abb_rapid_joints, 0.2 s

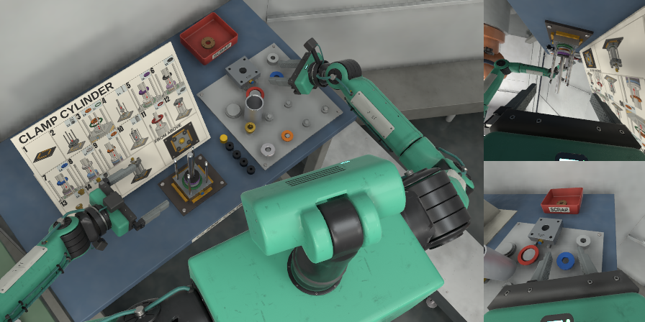R joints 12 36 -14 87 -112 43 -39, 665 -331 30, 67 47 -57, 57 -82 0, 50. L joints 44 63 -84 113 -5 21 54, 464 133 138, 26 -94 -21, 96 26 0, 110. Torso joints 767. Base. Camera -90 230 1436, 36 -22 -91, -46 -89 4
T_ROB_R: MoveAbsJ [11.7,35.5,-14.2,86.8,-111.8,42.7,-39.2], vmax, fine, tool0;
T_ROB_R: g_MoveTo 50.4;
T_ROB_L: MoveAbsJ [43.8,63.4,-84.2,113.3,-4.8,21.1,54.3], vmax, fine, tool0;
T_ROB_L: g_MoveTo 109.5;
Set_torso [766.8];
Set_base [0.0,0.0,0.0];

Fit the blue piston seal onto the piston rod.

T_ROB_R: MoveAbsJ [11.6,35.2,-14.4,85.9,-111.4,42.1,-40.2], vmax, fine, tool0;
Set_base [0.0,0.2,0.0];
